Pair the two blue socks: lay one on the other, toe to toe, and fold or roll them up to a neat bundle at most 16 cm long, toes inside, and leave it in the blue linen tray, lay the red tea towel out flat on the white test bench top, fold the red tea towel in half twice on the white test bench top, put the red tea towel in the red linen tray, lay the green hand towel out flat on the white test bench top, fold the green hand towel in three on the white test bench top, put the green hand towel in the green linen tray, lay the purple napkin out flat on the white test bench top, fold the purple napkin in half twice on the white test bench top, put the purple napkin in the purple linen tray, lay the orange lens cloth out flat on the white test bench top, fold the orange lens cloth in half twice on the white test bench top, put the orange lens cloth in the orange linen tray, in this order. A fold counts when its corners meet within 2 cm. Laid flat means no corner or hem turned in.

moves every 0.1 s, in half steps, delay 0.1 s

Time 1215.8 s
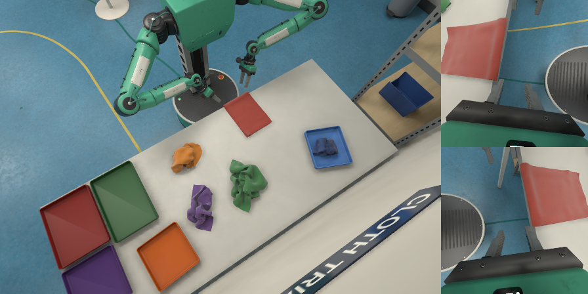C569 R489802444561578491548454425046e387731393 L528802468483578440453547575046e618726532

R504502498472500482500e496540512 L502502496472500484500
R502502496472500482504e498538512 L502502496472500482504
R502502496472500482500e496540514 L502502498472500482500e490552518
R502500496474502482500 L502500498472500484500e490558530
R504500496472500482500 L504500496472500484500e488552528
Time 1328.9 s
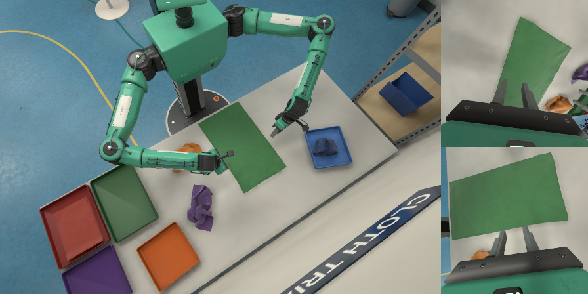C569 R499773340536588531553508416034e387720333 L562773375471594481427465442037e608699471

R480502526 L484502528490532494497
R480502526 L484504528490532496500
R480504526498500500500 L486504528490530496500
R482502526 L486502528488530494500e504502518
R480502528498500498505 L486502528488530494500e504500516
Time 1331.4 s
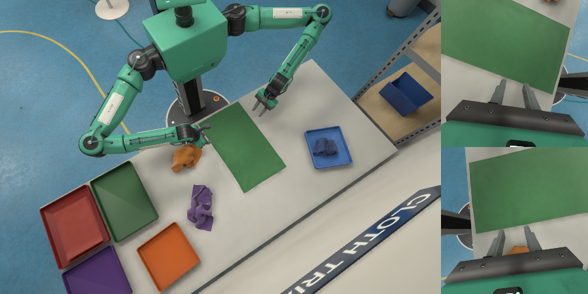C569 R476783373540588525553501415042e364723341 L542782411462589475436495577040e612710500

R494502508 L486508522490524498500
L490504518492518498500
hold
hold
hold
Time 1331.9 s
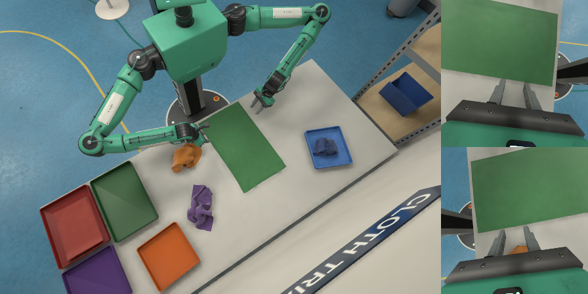C569 R476783374539588525553501415040e363723341 L540784414460588475447500585040e612711503

hold
L498498502 B499500500
B491501500
B477502500
R496496508498500498500 B462503499
B451503499
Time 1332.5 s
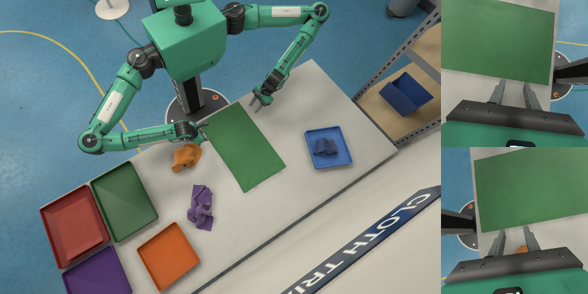C569 R473784378539588526553501415040e361723345 L537784419460588475447500585040e610711507

B445504500
B446504500
B453504499
B465503499
B480501500
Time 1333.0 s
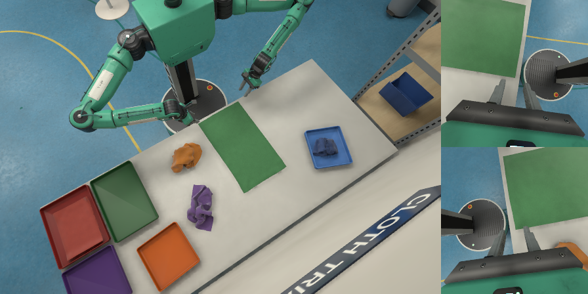C569 R459783405540588524553500415040e347723372 L523783445460588475447500585040e596711533

hold
hold
hold
hold
hold
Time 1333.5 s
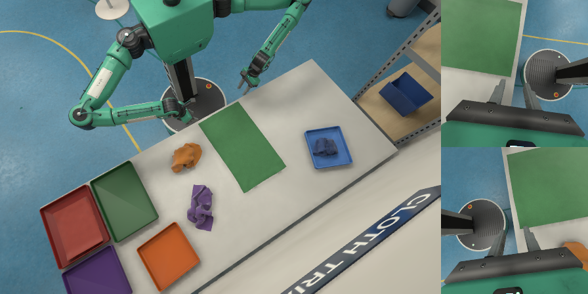C569 R458783405540588525553500415040e346723374 L523784446460588475447500585040e595711534

R498498502 L498498502
hold
hold
hold
hold
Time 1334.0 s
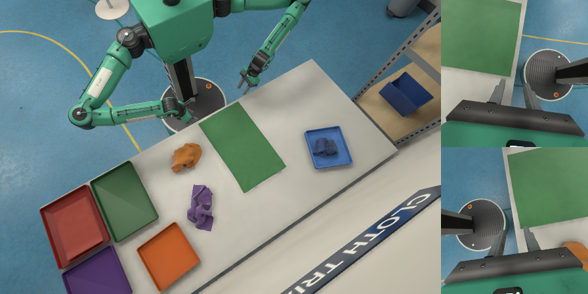C569 R458783406540588525553500415040e346723374 L523784446460588475447500585040e595711534

hold
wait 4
R494506510498500500500 L492504508498500498500
R488514518496500498504 L484512516496500498504
R480520526494500496500 L476518524494500498500
R476526530494500496500 L470524530494500496500
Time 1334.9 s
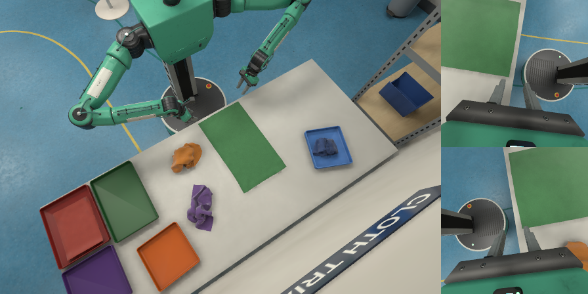C569 R457785407540588524553499415044e345724374 L521785447461588474447502585043e595712535

R476532532492500494500 L470530530492500494500
R480534528490500494500 L474534526490500494500
R486540522488500492500 L478540518488500494500
R492546516486500492503 L484546514486500492503
R496546514484500490500 L486546510484500490500
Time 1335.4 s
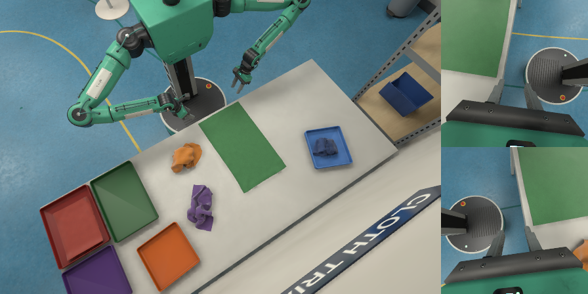C569 R452795415546587515552487416044e340730378 L514795454466587465447513584045e594720536

R496544514484500490496 L488544510484500488496
R496536510480500488500 L492536506480500488500
R496526506476500486497 L494528504476500486500
R498516504474500484500 L496518504474500484500
R500510504472500482500 L498510502474500482500e492532518
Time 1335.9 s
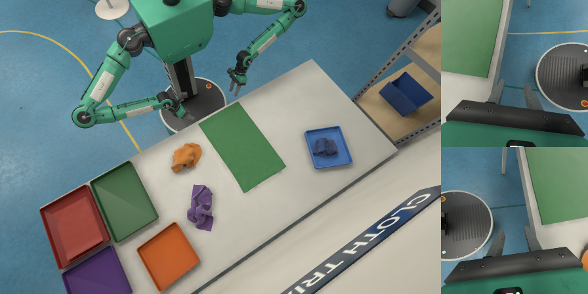C569 R451805417554584502550469419044e338738382 L512805455474584452450531581043e593728539

R500508502472500482500 L500508500472500482500e490532518
R498510500472500482500 L500508500472500482506e488536522
R500508500472500482505 L500510502472500482500e486538524
R500506500472500482503 L500506500470500482500e486536520
R500504500472500482500 L500504498470500482500
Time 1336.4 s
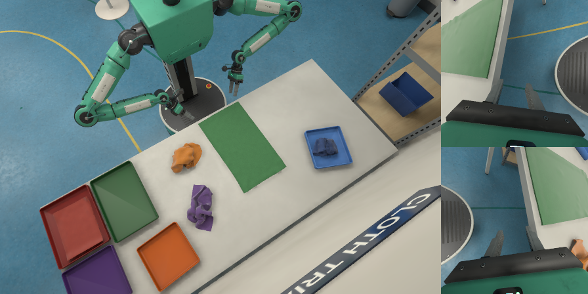C569 R451807417567572482543442431049e333746388 L512808455487573432457557570049e590738545

R500502498472500484500e492524520 L500502498472500484500
R502498498472500482500e494522518 L502498498472500484500
R502496498472500482504 L502496498472500482505
R502496498472500482500 L502494498472498482500
R502496498472500482500 L502494498472498482500
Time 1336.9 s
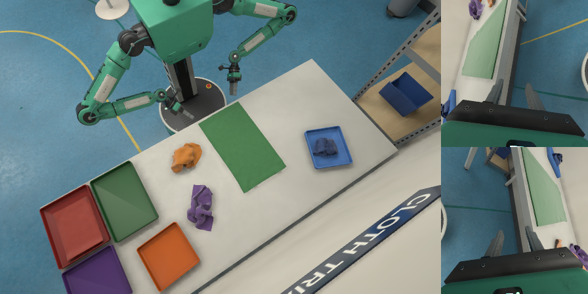C569 R452808417577554466533421448051e330753394 L512808455497554416468579552051e586746549

R502496498472500482500 L502496498472500482500
R502494498472502482503 L502496498472500484500
R502494496474502484500 L500496496472500484500
R508496494476500486500 L502496492476500484500
R520496484484500490500 L504496474484500490505e498514478
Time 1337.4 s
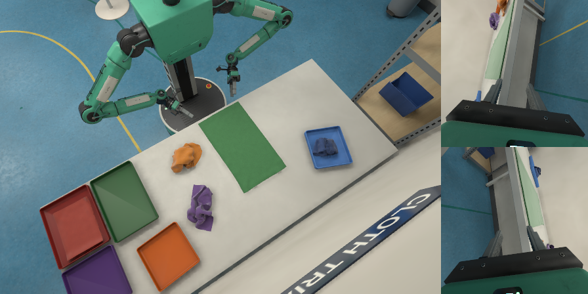C569 R452807416584531455519406470054e329759399 L513807454504531405481594529054e582753551

R534498474 L508496458
R542498468 L512498448500500500497
R540498466500500500505e532508478 L512498448
R538498470 L512498450500500500500
R538498470 L510498452
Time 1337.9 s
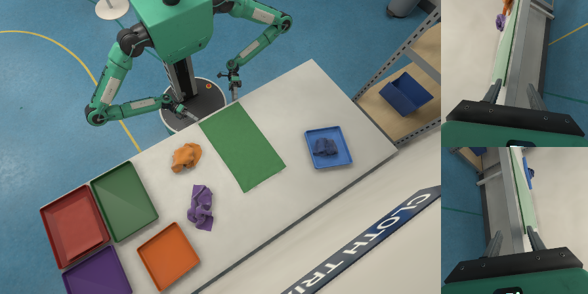C569 R461807409585524453514404477056e335763397 L515807443505524403485596523056e582756544

R532498476500500500497 L508498460
R522500482500500500493 L506498472500500500496
R508502488 L506500488e504496486
R498502494 L508504500
R496504496 L506506502
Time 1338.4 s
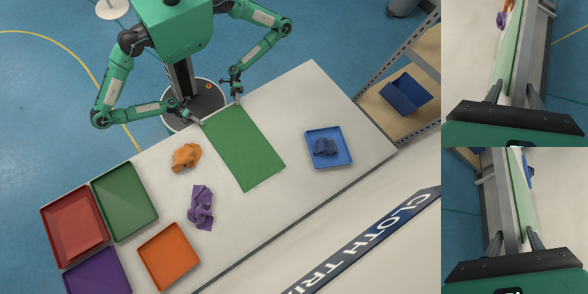C569 R468807402585524453514404477052e340764394 L518807433505524403485596523052e583757538

R498506500 L502506502
hold
R498502502500500500503 L500500502500500500503
hold
L500500500500500500495
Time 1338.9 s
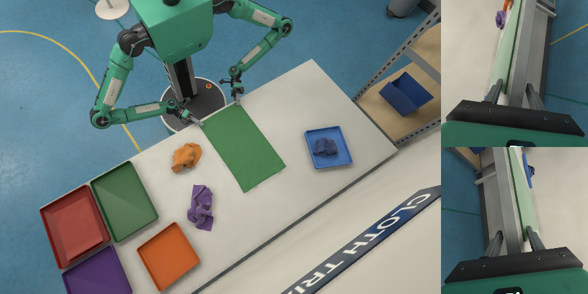C569 R468809402585524453514404477055e340764395 L519808434505524403485596523055e583757539

R500498500500500500495
hold
L498500502
hold
hold
R494500508 L494500508
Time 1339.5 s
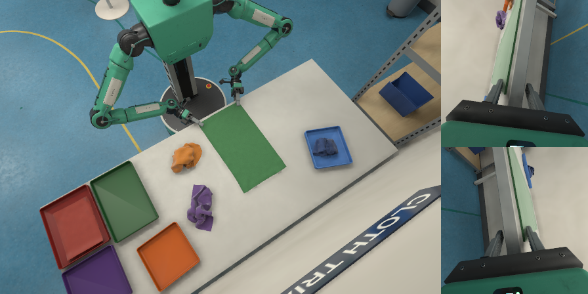C569 R468808402585523453514404477051e340764395 L519808433505524403485596523050e583757538

R490500516500500502503 L490500516500500500503
R488500520 L488498520
R488500520500500500494 L488498520500500500494
R488498520 L486498520
R488500522 L486498520
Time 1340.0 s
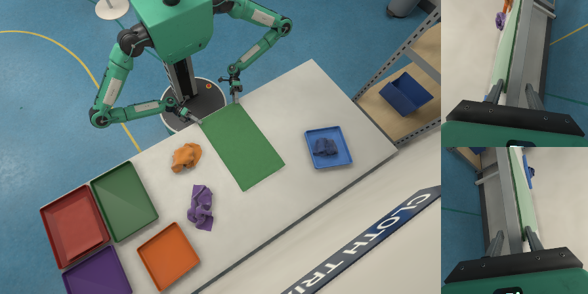C569 R466808405585523453514404478048e339765396 L516808437505523403485596522048e582758540

R488502520e498498500 L488500520
R486500518 L488500520
R486500518 L488500518
R488500518502500502503 L488498518
R492500512 L492498512500500500503
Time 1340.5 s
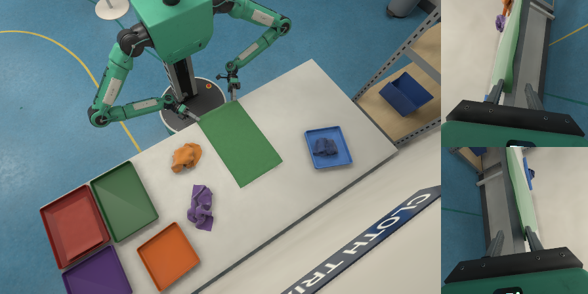C569 R462808411585524453514404477051e337765397 L513808442505523403485596522048e581759543

R496500506500500500495
L498500500500500500497
hold
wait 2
R500496500 L500496500
R500490500502500500490 L500490500502500500490
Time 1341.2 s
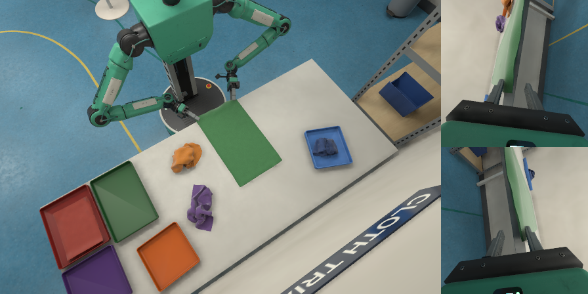C569 R462808411585524453514404477046e337765398 L513808443505523403485596522046e581759543

R498486500 L498486502
R496488504500500500487 L496488504500500500488
R496486506 L496486506
R496488508500500502490 L496488506500500500490e506492498
R498486506 L498486506
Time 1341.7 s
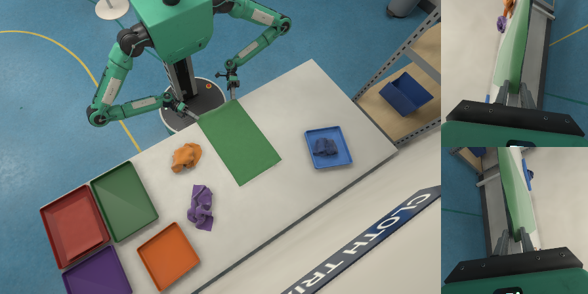C569 R462805411585524453514404477025e336764397 L512805443506523403486596522025e581758544

R498488504500500500492 L498486504500500500493
R500488502500500500492 L498488502
R500492502500500500495 L500490500500500500495
R500494500
L500496500
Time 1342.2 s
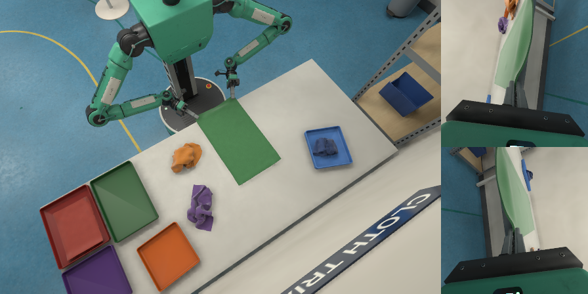C569 R462802412585524453515404477003e336763397 L512802444505524403485596523003e582756544

R500496502
R498496502 L500496502
R498496502 L500496502
R500496502 L498496502
R500496500
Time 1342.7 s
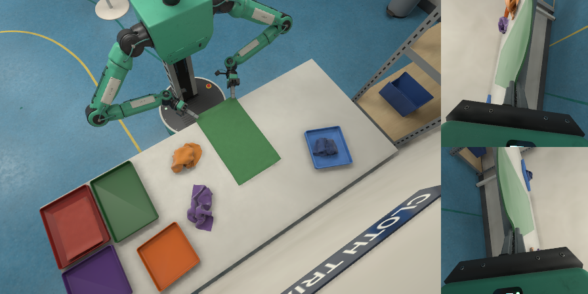C569 R461801412585524453515404477003e336763397 L512801444505524403485596523003e582756544

hold
hold
hold
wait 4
R502496496506500504500 L502494496506500504500
R506490490512500508500 L506488490512500508500
